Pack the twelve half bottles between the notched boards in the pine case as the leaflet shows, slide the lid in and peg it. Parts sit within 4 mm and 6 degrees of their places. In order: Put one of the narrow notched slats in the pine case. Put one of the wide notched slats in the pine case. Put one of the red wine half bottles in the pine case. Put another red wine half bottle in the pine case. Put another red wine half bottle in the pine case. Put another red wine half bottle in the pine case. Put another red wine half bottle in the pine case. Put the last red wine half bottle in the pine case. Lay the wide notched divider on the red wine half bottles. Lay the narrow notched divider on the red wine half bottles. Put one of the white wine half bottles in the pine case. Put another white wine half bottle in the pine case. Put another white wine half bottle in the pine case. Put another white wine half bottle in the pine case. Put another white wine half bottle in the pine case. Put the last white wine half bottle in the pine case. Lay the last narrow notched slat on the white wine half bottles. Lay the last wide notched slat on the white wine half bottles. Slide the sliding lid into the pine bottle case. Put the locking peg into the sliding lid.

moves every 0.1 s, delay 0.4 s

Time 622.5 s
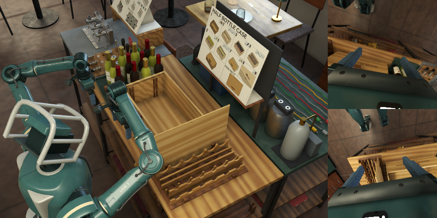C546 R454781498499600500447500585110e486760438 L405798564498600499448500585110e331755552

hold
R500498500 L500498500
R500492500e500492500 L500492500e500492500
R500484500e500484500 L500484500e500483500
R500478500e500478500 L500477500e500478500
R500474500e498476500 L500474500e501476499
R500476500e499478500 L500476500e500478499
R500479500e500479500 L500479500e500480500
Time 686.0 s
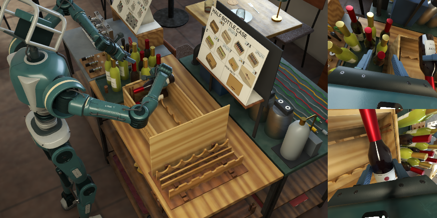C546 R483818607472584547459445573057e469777511 L451803644563569535547501412055e367739675

R500528500 L500504500
R501540500e498512501 L500505500
R501548501 L501507501
R501550501 L502510502e503503499
R501546501 L503512502
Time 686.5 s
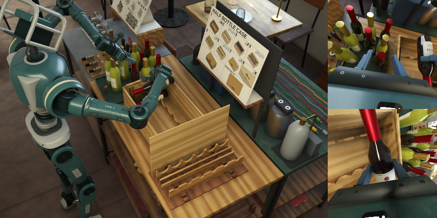C546 R483823607472584547458445573057e469780511 L451804644563569535548501412055e367739675

R501540500 L503513501
R501531499 L502513501
R500522498 L502511502
R500513499 L502509501
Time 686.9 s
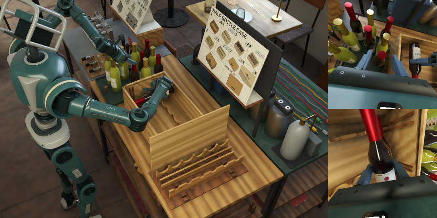C546 R484845608471584547458445573057e467788514 L452808645563569535548501412055e369741674

R499507499 L501506501
R500503499 L501505501
R500500500500500499515 L501504501499500499461
R500498500500500500507
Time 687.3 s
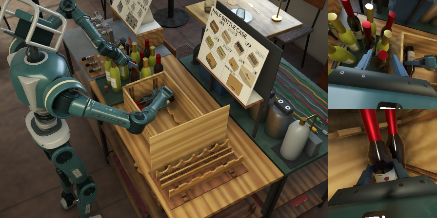C546 R484858608472584547459445573057e465793516 L453813646563569535548501412055e370744674

L499500500500500500500
R499501499500500500500
R499501499
hold
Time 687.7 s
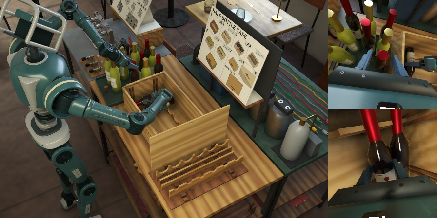C546 R484860607472584547458446573058e465794516 L454815646563569535548501412053e371745675

R500500499 L500499500
R502496498 L500495500
R503491495 L500489500
R504479492 L501474500
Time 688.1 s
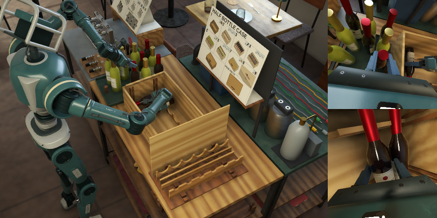C546 R484859608472584547458445573064e465793516 L454815646563569535548501412026e371745675

R504467490 L501462499
R504455491 L500449499
R504446494 L499443500
R501439498 L498441501500499497500e483471497
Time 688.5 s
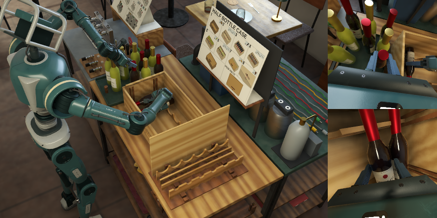C546 R484857607472584547458445573064e466793515 L453814646563570534547501412026e370744675

R497435502499502502518 L495444501498498496500e481475498
R493435508497506505500 L492450502494495493500e478483503
R489437516495510509500 L489459503490491489500e477491507
R484440524493515513500 L485467504487487486500e475496510
